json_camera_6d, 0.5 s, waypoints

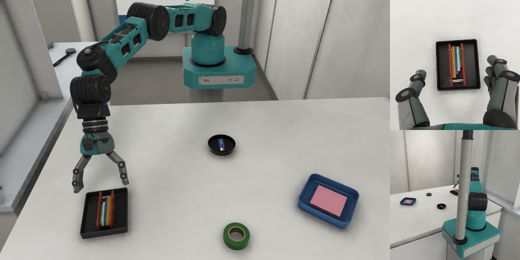R -228 129 717, 10 99 7, -99 11 -14, 97, tips 0 -55 122, 19 56 123, 0 56 123, -19 56 123. Camera 635, 0 -79 -61
{"arm": {"position": [-0.228, 0.129, 0.717], "rotation": [0.142, 0.052, -0.988, -0.985, 0.105, -0.136], "gripper": 0.097, "thumb": [0.000, -0.055, 0.122], "index": [0.019, 0.056, 0.123], "middle": [0.000, 0.056, 0.123], "ring": [-0.019, 0.056, 0.123]}}

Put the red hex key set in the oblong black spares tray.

{"arm": {"position": [-0.218, 0.062, 0.716], "rotation": [0.142, 0.054, -0.988, -0.985, 0.106, -0.136], "gripper": 0.106, "thumb": [0.000, -0.064, 0.122], "index": [0.019, 0.062, 0.123], "middle": [0.000, 0.063, 0.123], "ring": [-0.019, 0.062, 0.124]}}
